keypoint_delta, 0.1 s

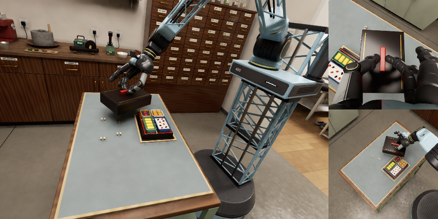R -121 337 754, -42 81 -42, -72 -2 69, 10, tips 0 -19 175, 30 95 176, 0 14 177, -30 95 176. Camera 497, 8 49 87, 99 -16 0

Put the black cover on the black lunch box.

R514495496514500494525500474t500511495i500500500m500483493r500499500
